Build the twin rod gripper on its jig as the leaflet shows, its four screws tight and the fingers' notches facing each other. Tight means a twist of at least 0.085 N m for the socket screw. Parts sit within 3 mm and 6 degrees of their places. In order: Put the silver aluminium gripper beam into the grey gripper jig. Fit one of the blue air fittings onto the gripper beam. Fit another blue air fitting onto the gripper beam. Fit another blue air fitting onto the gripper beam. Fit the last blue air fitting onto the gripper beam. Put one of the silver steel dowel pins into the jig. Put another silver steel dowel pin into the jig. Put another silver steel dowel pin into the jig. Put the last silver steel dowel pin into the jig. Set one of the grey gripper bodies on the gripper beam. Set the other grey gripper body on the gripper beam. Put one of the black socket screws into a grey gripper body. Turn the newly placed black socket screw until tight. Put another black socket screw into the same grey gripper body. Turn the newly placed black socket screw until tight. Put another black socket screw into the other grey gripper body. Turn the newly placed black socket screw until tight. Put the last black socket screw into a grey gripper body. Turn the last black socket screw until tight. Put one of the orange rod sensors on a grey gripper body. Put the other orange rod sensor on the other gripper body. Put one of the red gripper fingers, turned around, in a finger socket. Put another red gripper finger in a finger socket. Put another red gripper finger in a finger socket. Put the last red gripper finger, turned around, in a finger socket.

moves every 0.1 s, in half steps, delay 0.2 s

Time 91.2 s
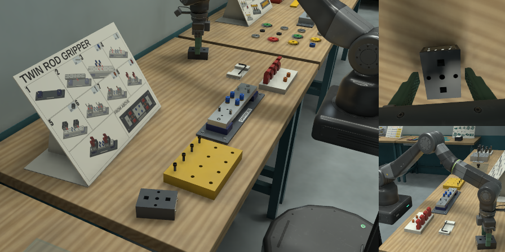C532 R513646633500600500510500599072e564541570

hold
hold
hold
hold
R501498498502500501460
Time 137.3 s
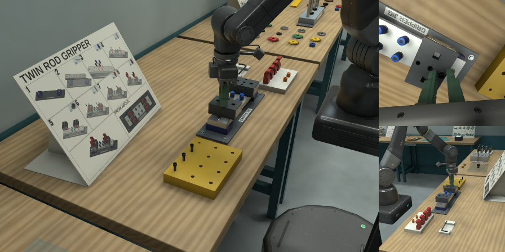C532 R528630492500600500509500400015e588501495

hold
R504498501500510500500
R504498501500550500500
R504498501500594500500
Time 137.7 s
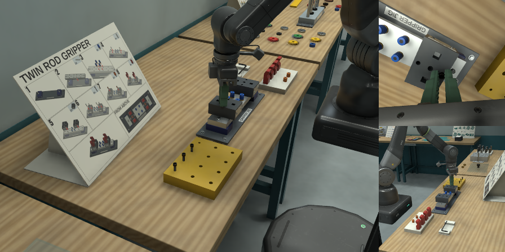C532 R528630492500600500508500400009e588501495

R504498501500612500500
R504498501500616500500
R502498501500616500500
R502498501498616499500
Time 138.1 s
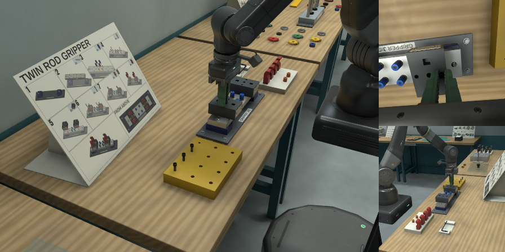C532 R528630492500600500442500419009e588501495

R502498501498616499500
R504498501500616500500
R504498501500616500500
R504498501500616500500
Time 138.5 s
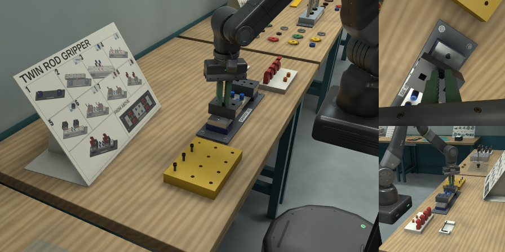C532 R528630492500600500400500506009e588501495

R504498501500616500500
R504498501498616499500
R502498501498616499500
R502498501500616500500
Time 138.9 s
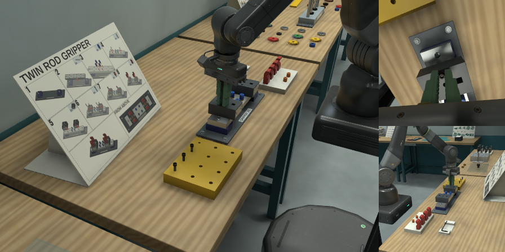C532 R528630492499600500442500581009e588501495

R502498501500616500500
R504498501498616499500
R504498501498616499500
R504498501498616499500
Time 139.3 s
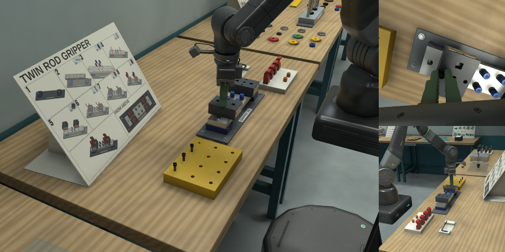C532 R528630492500600500527500596009e588501495

R504498501500616500500
R504498501500616500500
R504498501500616500500
R504498501500616500500
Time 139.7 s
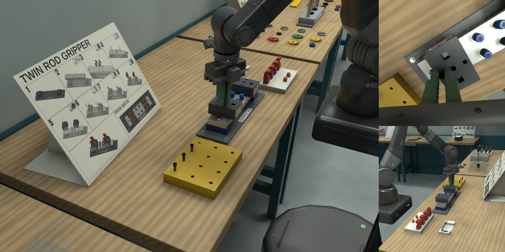C532 R528631492500600500592500539009e588501495

R504498501498616499500
R504498501498616499500
R504498501500616500500
R504498501500608500500
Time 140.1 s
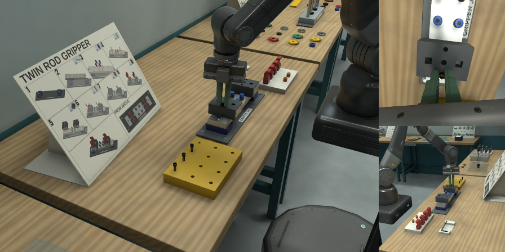C532 R528631492500600499588500453009e588501495

R504498501500568500500
hold
hold
hold
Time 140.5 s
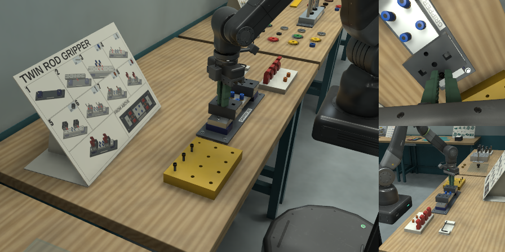C532 R528631492499600500553500415009e588501495

R504498501500500500510
R504498501501500498506
hold
hold
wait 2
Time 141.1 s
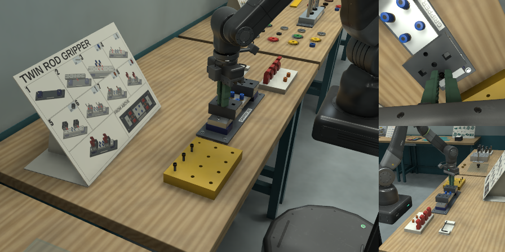C532 R528631492500600500553500415012e588501495

R500498500499472502500
R500498500499426502500
R502498501500394500500
R501500503500384500500
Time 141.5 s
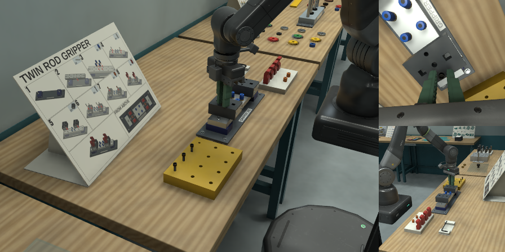C532 R528630492500600500566500425015e588501495

R501500503500384500500
R504498501500384500500
R504498501500384500500
R502498501500384500500
